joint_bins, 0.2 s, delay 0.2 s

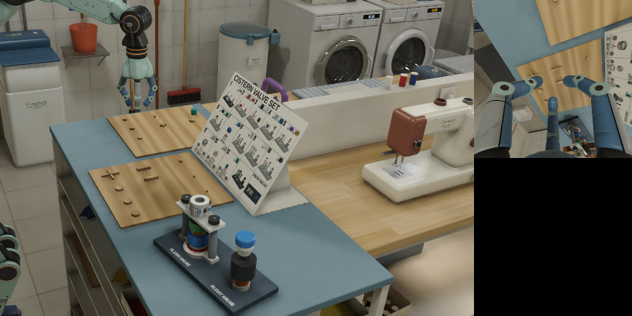R joints 34 36 65 4 74 8, 502 -335 213, 0 0 -100, 73 -68 0, 39, tips 0 -27 146, 24 14 146, -24 14 147. Torso joints 300. Base. Camera 132 -1871 902, 37 80 -48, 92 -39 6

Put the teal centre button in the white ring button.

128 127 129 128 128 128 71 128 128 128 128 128 128 128 128 128 128 127 153 128
